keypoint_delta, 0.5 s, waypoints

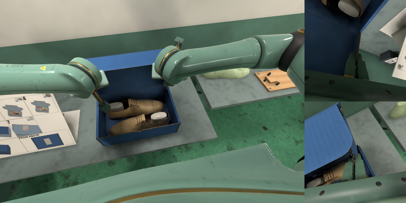R 60 406 382, 4 80 60, 100 0 -6, 3. L -220 406 327, -27 80 53, -89 0 -45, 3. Base. Head -12 57. Camera 670, 0 84 54, 100 0 0

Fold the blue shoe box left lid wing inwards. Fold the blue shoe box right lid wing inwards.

R509510490488493507497494508 L496510487499494509508494511 B500500500 E499500
